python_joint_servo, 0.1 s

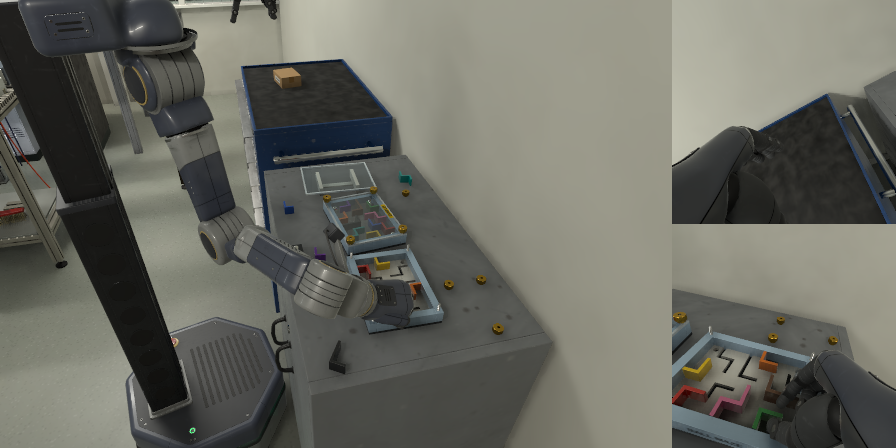R joints 68 23 8 78 45 -95 -40, 346 -521 35, 20 42 -88, 94 -34 5, 4, tips 16 33 125, 16 60 125, 6 43 74, -10 40 66, -21 39 60. L joints 79 94 -46 114 90 -98 34, 398 310 383, 0 0 -100, -100 0 0, 96, tips 15 12 123, 21 -106 124, 4 -106 125, -13 -107 122, -28 -104 102. Torso joints 690. Base. Camera 17 -979 643, 36 72 -60, 90 -45 0
right.servo_j([1.186, 0.405, 0.132, 1.365, 0.781, -1.652, -0.699])
right.gripper.move(0.004)
right.move_thumb(0.016, 0.033, 0.125)
right.move_index(0.016, 0.060, 0.125)
right.move_middle(0.006, 0.043, 0.074)
right.move_ring(-0.010, 0.040, 0.066)
right.move_little(-0.021, 0.039, 0.060)
left.servo_j([1.387, 1.633, -0.807, 1.985, 1.567, -1.715, 0.595])
left.gripper.move(0.096)
left.move_thumb(0.015, 0.012, 0.123)
left.move_index(0.021, -0.106, 0.124)
left.move_middle(0.004, -0.106, 0.125)
left.move_ring(-0.013, -0.107, 0.122)
left.move_little(-0.028, -0.104, 0.102)
torso.move(0.690)
base.move(0.000, 0.000, 0.000)

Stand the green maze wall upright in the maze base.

right.servo_j([1.187, 0.405, 0.133, 1.370, 0.781, -1.659, -0.696])
right.gripper.move(0.012)
right.move_thumb(0.014, 0.025, 0.126)
right.move_little(-0.021, 0.039, 0.059)
left.servo_j([1.388, 1.633, -0.806, 1.986, 1.568, -1.715, 0.595])
